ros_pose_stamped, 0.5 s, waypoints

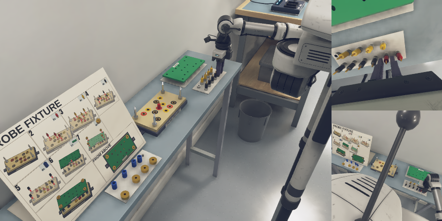R 568 -257 30, 1 0 -100, 0 -100 0, 20. Base. Camera 176 874 710, 41 -67 -61, -86 -51 -1
pose: {position: {x: 0.5680, y: -0.2570, z: 0.0302}, orientation: {x: 1.000, y: 0.001, z: 0.003, w: 0.000}}
gripper: {position: 0.0198}
base: {forward: 0.0000, left: 0.0000, turn_left: 0.000}

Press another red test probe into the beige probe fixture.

pose: {position: {x: 0.5721, y: -0.2580, z: 0.0302}, orientation: {x: 1.000, y: 0.001, z: 0.003, w: 0.000}}
gripper: {position: 0.0000}
base: {forward: -0.0001, left: 0.0002, turn_left: 0.000}
